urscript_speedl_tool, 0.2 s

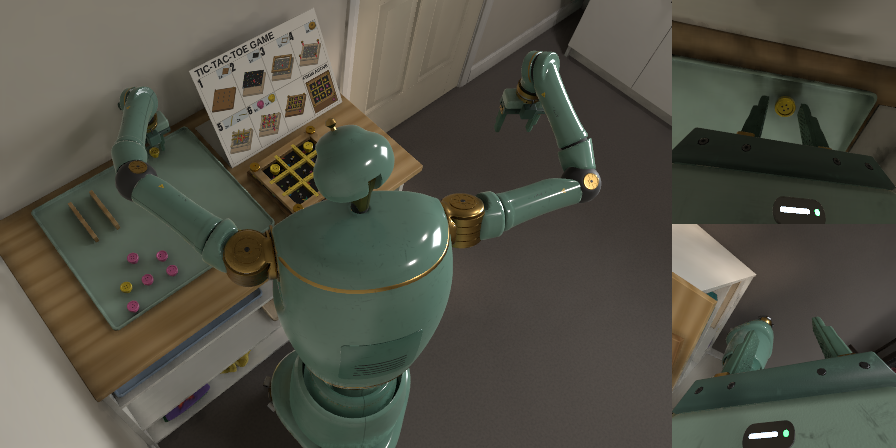R 538 1183 1056, 0 100 0, 100 0 6, 75. L -449 1354 1071, -4 100 6, 79 0 62, 41. Base. Camera 1386, 5 85 53, 100 -5 0

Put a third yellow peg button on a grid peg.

speedl(in_tool([0.000, 0.000, 0.000, 0.00, 0.00, 0.00]), a=5) # right
rq_move(81) # right
speedl(in_tool([0.003, 0.000, 0.000, 0.00, 0.00, -0.04]), a=5) # left
rq_move(173) # left
set_base([0.000, 0.000, 0.00])
